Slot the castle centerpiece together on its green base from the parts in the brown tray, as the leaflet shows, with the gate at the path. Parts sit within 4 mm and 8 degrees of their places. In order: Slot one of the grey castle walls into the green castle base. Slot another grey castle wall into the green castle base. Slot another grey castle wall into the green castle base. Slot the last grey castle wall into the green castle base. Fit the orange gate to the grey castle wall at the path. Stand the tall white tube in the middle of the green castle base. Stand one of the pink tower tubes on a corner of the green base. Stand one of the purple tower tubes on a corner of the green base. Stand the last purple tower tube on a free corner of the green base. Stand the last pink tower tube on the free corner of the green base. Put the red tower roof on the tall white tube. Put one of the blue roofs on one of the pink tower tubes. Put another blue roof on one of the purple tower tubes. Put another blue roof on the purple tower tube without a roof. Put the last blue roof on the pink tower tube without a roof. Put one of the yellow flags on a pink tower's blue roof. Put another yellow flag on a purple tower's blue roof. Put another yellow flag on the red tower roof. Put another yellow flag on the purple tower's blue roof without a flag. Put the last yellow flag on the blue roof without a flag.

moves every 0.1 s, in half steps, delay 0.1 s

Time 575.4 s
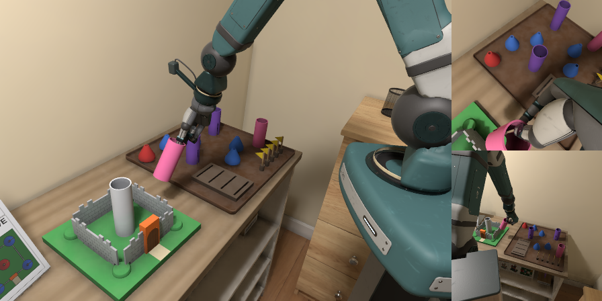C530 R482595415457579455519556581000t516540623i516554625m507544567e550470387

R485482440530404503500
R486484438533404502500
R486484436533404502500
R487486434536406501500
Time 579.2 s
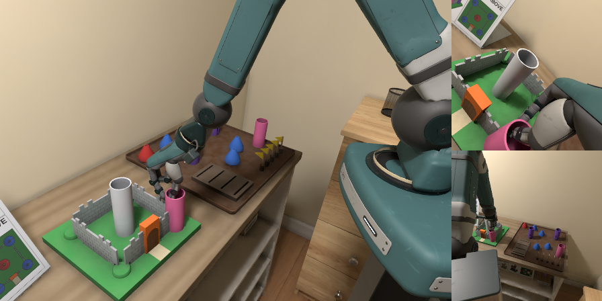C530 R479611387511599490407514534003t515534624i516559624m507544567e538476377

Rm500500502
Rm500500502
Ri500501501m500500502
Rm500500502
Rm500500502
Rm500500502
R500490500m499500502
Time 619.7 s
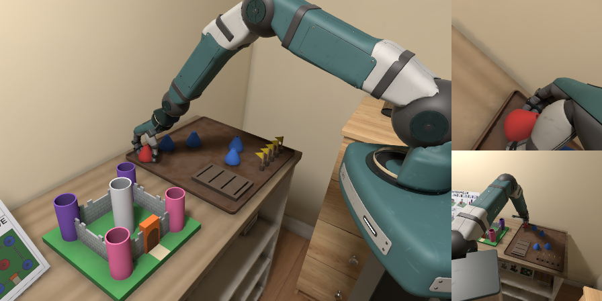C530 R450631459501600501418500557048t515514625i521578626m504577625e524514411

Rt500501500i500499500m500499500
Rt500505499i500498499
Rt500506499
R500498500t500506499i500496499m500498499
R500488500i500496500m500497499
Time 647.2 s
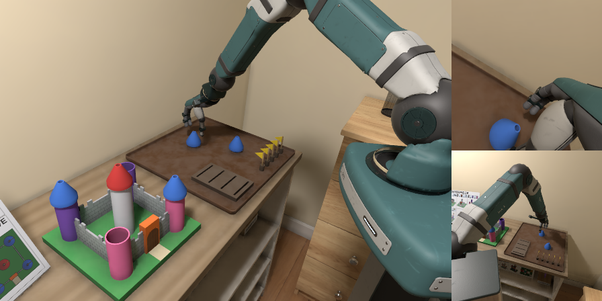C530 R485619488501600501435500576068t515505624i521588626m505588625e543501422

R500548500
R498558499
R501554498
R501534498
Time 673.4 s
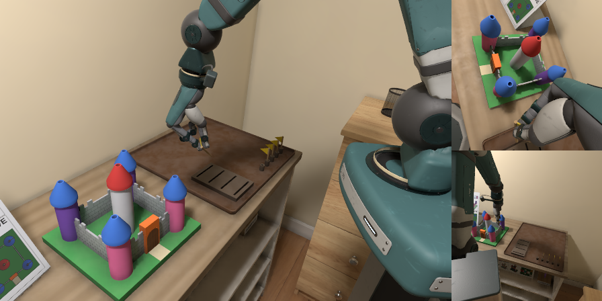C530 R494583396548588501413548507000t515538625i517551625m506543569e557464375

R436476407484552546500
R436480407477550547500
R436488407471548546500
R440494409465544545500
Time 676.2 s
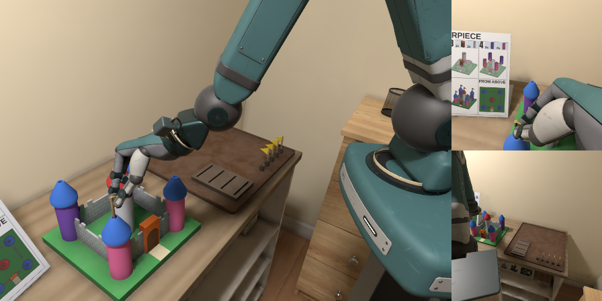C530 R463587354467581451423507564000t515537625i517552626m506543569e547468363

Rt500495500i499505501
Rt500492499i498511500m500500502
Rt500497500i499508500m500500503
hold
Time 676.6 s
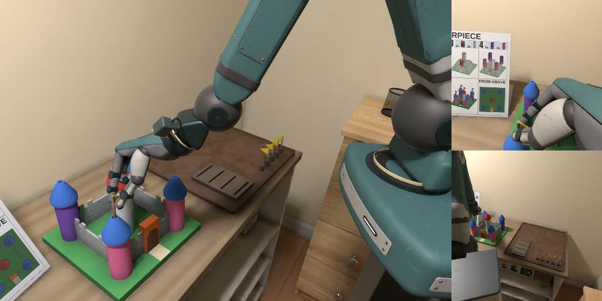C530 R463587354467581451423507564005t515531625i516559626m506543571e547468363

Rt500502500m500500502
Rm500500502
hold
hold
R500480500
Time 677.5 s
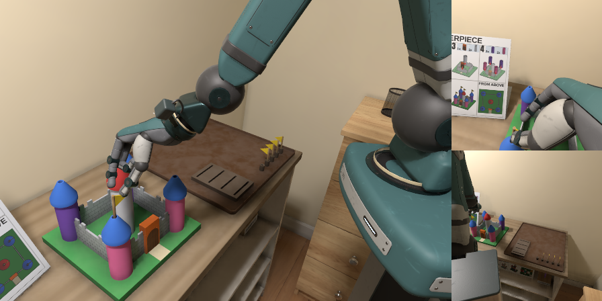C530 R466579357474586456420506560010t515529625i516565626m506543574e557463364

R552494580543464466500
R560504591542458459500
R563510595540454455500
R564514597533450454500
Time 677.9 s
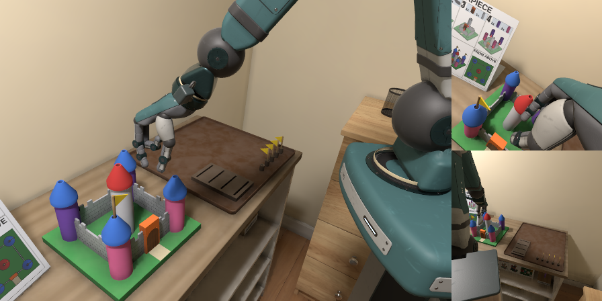C530 R478579373503597478410512542011t515528625i516565626m506543574e563461367

R565516598526448455500
R565520600517446455500
R566524601510446456500
R568530602505446457500
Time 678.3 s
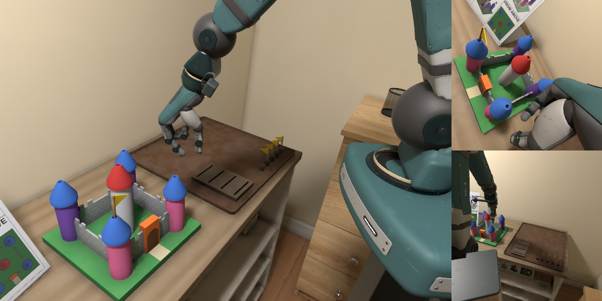C530 R494583395541591504409541507011t515528625i516565626m506543574e560463374

R568532602497444460500
R570534603488444462500
R570538603482446466500
R571540601476448469500
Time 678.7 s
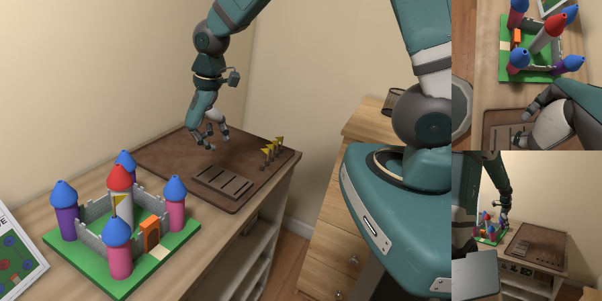C530 R508589414558579518424561475011t515528625i516565626m506543574e554467383

R570544598468448474500
R569546596463450480500
R567548595460452486500
R567550595455454492500
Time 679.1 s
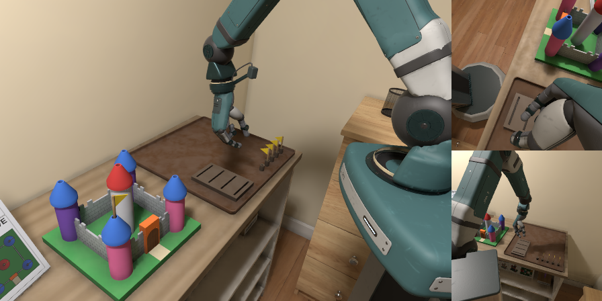C530 R524597435563574523451561437011t515528625i516565626m506543574e548477400

R566550594452458497500
R563550590451462503500
R556546582452466509500
R548542571459472512500
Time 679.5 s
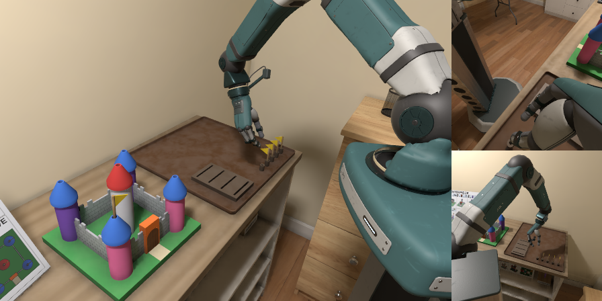C530 R540608457556582511476529407011t515528625i516565626m506543574e550498425

R540536557466478513500
R522522532480488508500
R504510509
R495502497500498500500
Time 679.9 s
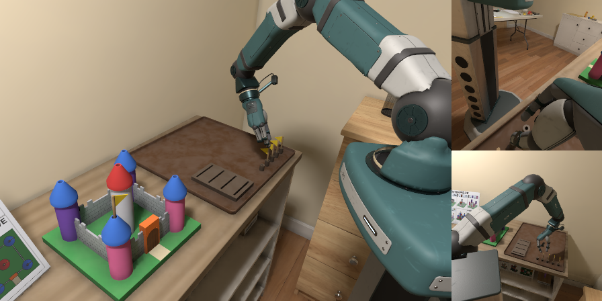C530 R546613465550587503484512402011t515528625i516565626m506543574e553508433

hold
hold
hold
R500500500
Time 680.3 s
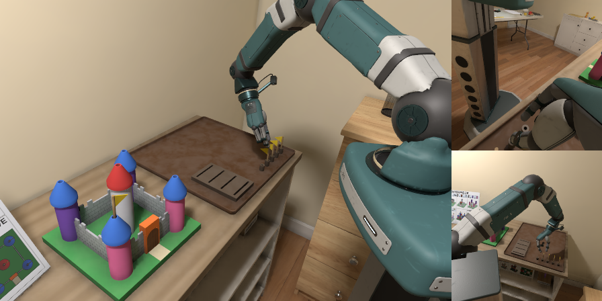C530 R545613465550587503485512402011t515528625i516565626m506543574e552508433

R500510500
R500526500
R499538502
R499538502
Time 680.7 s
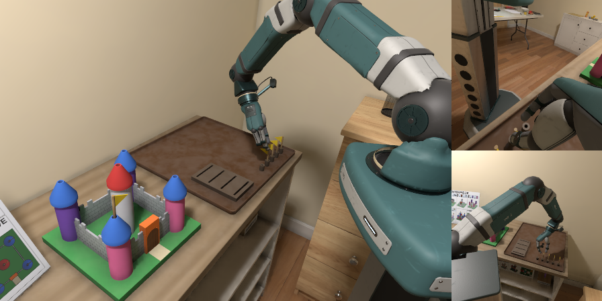C530 R545618465550587503485512402011t515528625i516565626m506543574e552511434

R500530500
R501518498
R500508500
R500502500
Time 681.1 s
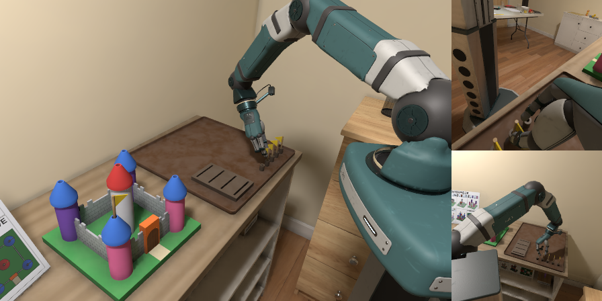C530 R545622465550587503485512402011t515528625i515565626m506543574e551514435

hold
Rt500507500i500493500
hold
Rt500506500i500493500
Rt500506500i501492500
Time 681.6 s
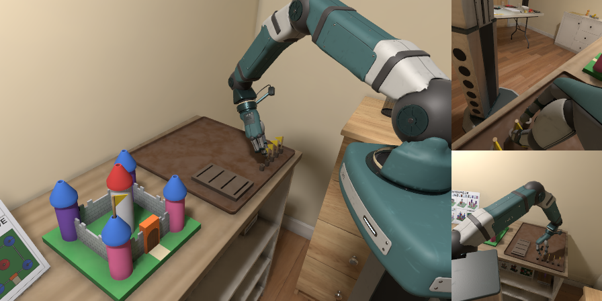C530 R545622465550587503485512402004t515533625i515561626m506543574e551515435

Rt500505500i501493500
Rt500505500i501493499
R500498500t500504500
R500490500t500504498i501494498m500500499
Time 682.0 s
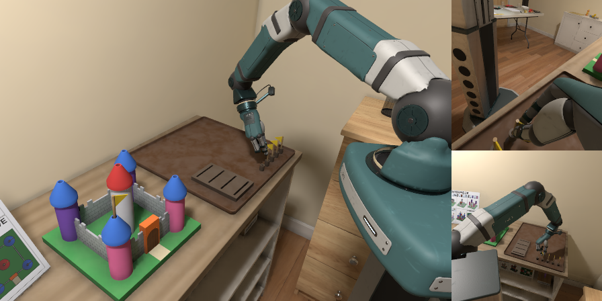C530 R545622465550587503485512402000t515538625i516553626m506543574e551515435

R501480498m500500497
R499470497t501505498i501495498
R500464496m500500497
R500454496
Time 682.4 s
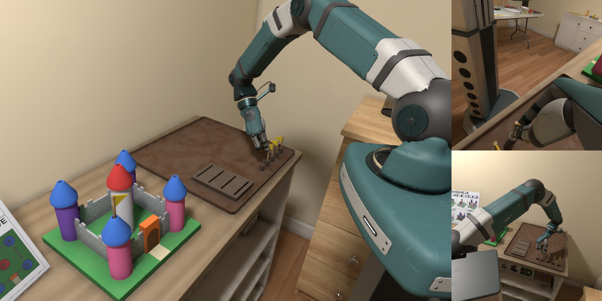C530 R545618465550587503485512402000t515537625i517549625m507543572e552512434

R499452497
R498466499
hold
hold
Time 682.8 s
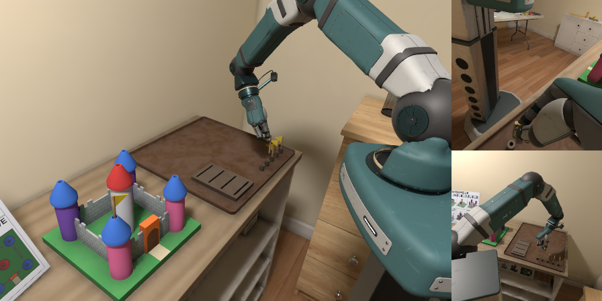C530 R545610464550587504485513402000t515537625i517549625m507543570e553505431

hold
hold
R474486477514506494500
R443472454531514489500
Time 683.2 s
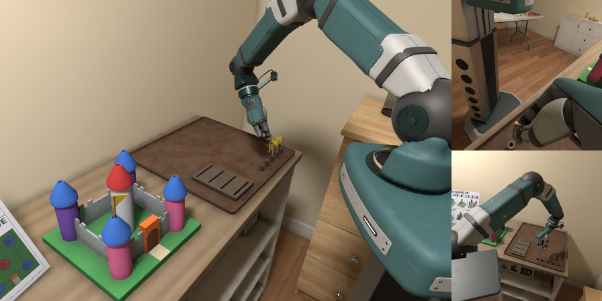C530 R545610464550587503485513402000t515537625i517549625m507543570e553505431

R420460437541520488500
R412458431545524492500
R409456429548530496500
R406454425546536502500
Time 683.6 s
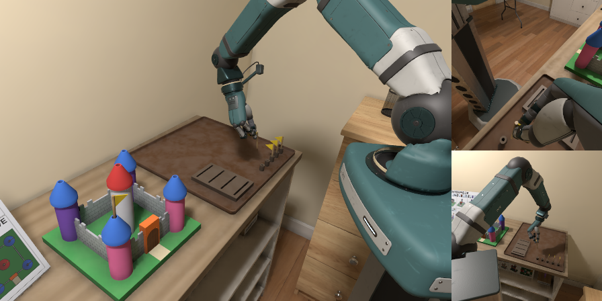C530 R530603453558579519475539411000t515537625i517549625m507543570e546493418

R404454424545540508500
R404456426543542514500
R404460429537546520500
R403462428532550524500
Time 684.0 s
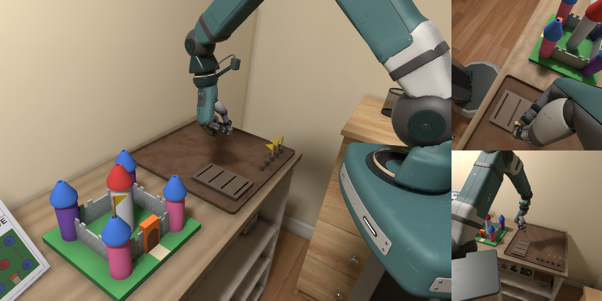C530 R509593436561574527452562439000t515537625i517549625m507543570e543481401

R401464427526552528500
R401466427522552532500
R400468429515554535500
R399470426509556539500
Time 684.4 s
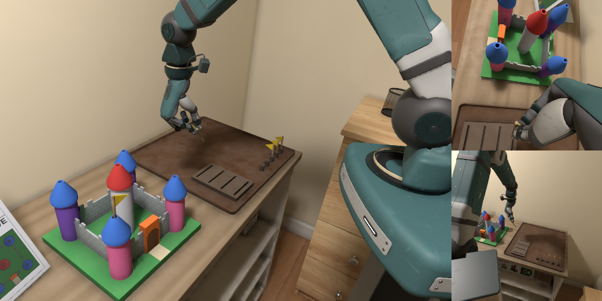C530 R488586420556581521424559474000t515537625i517549625m507543570e543475388

R398476423502558542500
R399480421495558543500
R401484422490556544500
R401486422484556546500
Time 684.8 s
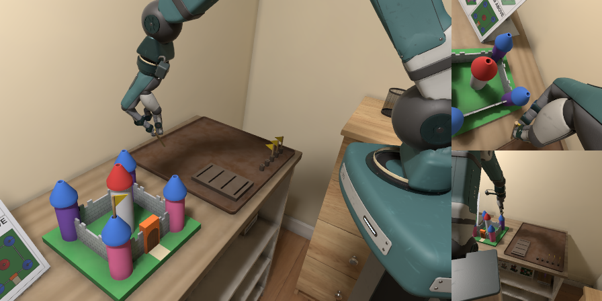C530 R463581402533595501407532515000t515537625i517549625m507543570e543472378

R401490422477554547500
R404492424471552546500
R412496428468546544500
R421500435468540539500
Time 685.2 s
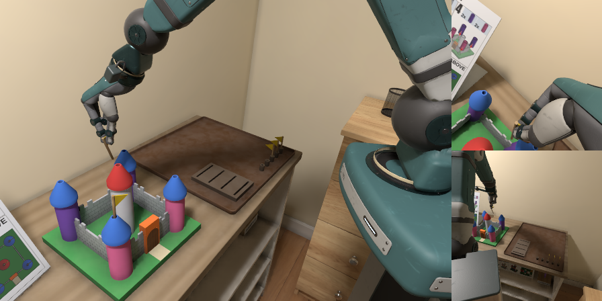C530 R442578386498598478412508547000t515537625i517549625m507543570e539474373

R438506451471530532500
R455512465479520523500
R475510482488510514500
hold
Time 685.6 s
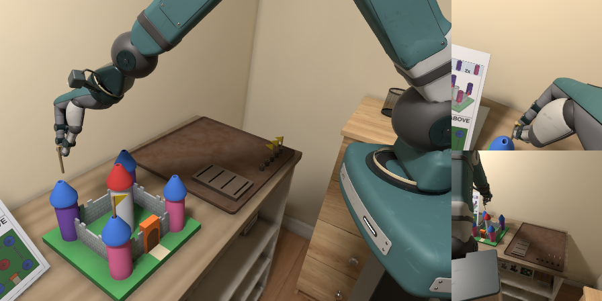C530 R429580376474590464422502562000t515537625i517549625m507543570e535477371

hold
R500500500
R500502500498500499500
R500504500498502492500
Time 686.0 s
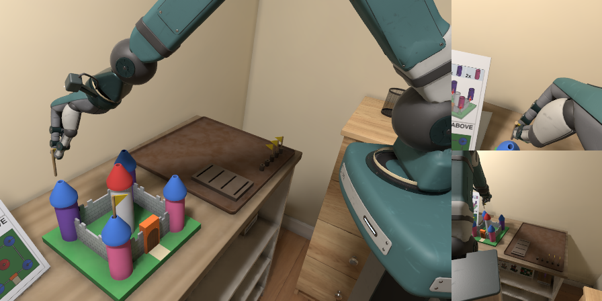C530 R429580376472589464422501563000t515537625i517549625m507543570e534477371

R500508500496502486500
R500512500498500487500
R501516498
R500516500
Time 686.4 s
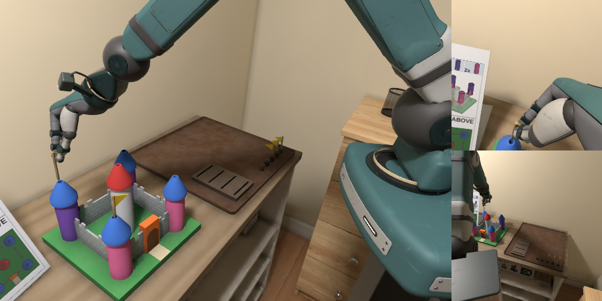C530 R429582376478590462423508563000t515537625i517549625m507543570e533479371

R502518501
R501522503
R500524500
R500516500
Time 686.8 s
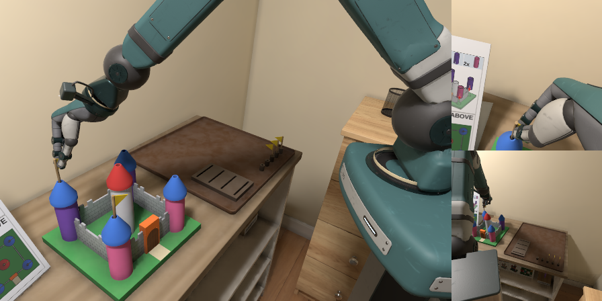C530 R429586376478590463423508563000t515537625i517549625m507543570e531480371

hold
hold
hold
Rt501506499i500499500m500500499
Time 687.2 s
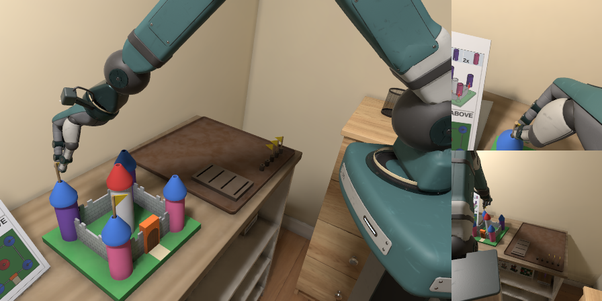C530 R429587376478590463423508563000t515537625i517549625m507543570e530481371

Rt500502500m500500499
Rt500499500i500501500m500500501
Rt500496500i500502501m500500501
Rt500495499i499504501
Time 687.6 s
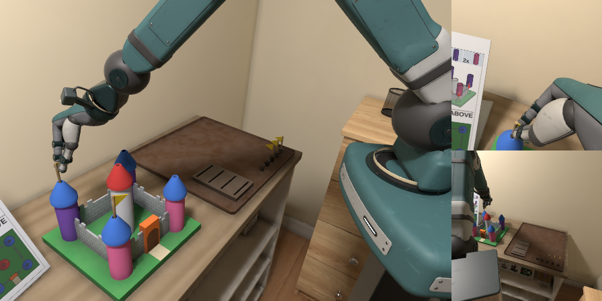C530 R429587376478590463423508563000t515535626i517550625m507543570e530481371

Rt501491499i498516501m500500502
Rt500494499i498513500m500500503
Rt500501500i499508499
Rt500504500i500502500m500500502
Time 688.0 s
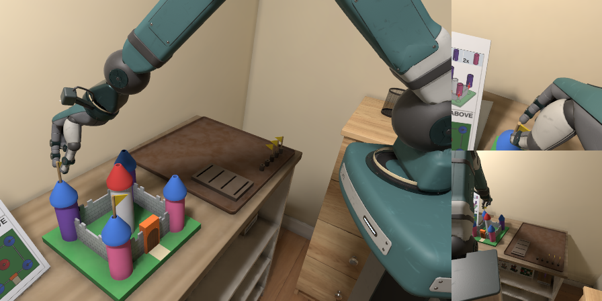C530 R429587376478590463423508563009t515528624i515562625m507543573e530481371

hold
Ri500499500
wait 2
R500482500
R503462504501498498500t500496500i500504500
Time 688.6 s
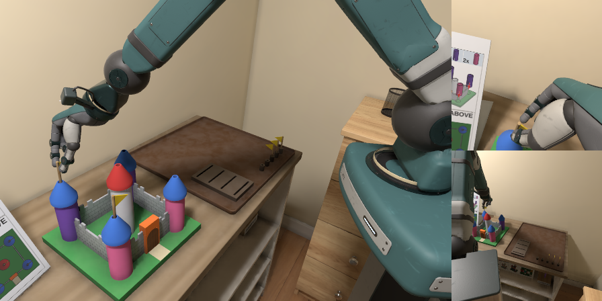C530 R429587376478590463423508563005t515532625i516561626m507543574e530481371

R519452515508492493500
R539458532516482483500t500497500
R564474554527468471500
R584492572531456462500
